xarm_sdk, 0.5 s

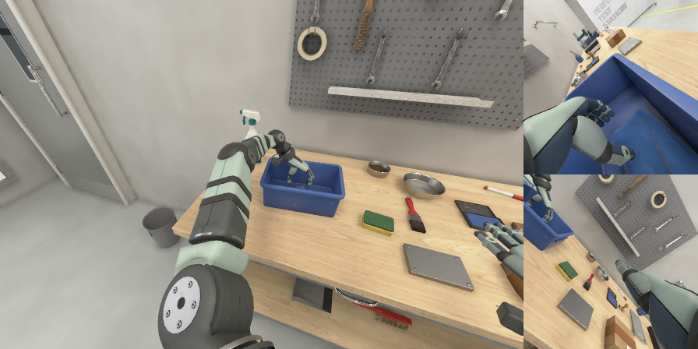R 521 63 242, 27 21 -94, 73 60 34, 25, tips 46 87 63, 23 121 81, 4 128 86, -15 123 80. L 489 566 78, -6 -14 -99, -86 51 -2, 56, tips 13 -5 105, 18 -73 105, 3 -74 105, -11 -74 102. Camera 93 82 584, 35 72 -60, 90 -43 0
right.set_servo_cartesian([520.6, 63.3, 242.2, 160.2, 0.4, 129.4])
right.set_gripper_position(262)
right.move_thumb(46.0, 87.1, 62.9)
right.move_index(22.6, 120.8, 81.4)
right.move_middle(3.6, 128.3, 86.2)
right.move_ring(-15.3, 123.2, 80.4)
left.set_servo_cartesian([489.3, 566.3, 77.9, -178.7, -8.4, -120.8])
left.set_gripper_position(590)
left.move_thumb(12.7, -4.7, 104.5)
left.move_index(17.8, -73.1, 105.0)
left.move_middle(3.5, -73.5, 105.2)
left.move_ring(-10.9, -73.8, 102.4)

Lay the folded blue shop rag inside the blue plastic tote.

right.set_servo_cartesian([520.3, 62.5, 242.5, 160.1, 0.4, 129.4])
right.set_gripper_position(260)
right.move_thumb(46.7, 87.4, 62.1)
right.move_index(22.5, 121.0, 81.6)
right.move_middle(3.5, 127.6, 86.9)
right.move_ring(-15.4, 122.6, 81.2)
left.set_servo_cartesian([483.0, 562.0, 25.1, -178.8, -8.5, -120.8])
left.move_thumb(12.9, -4.6, 104.5)
left.move_index(17.7, -73.3, 105.0)
left.move_middle(3.5, -73.4, 105.2)
left.move_ring(-10.9, -74.0, 102.4)
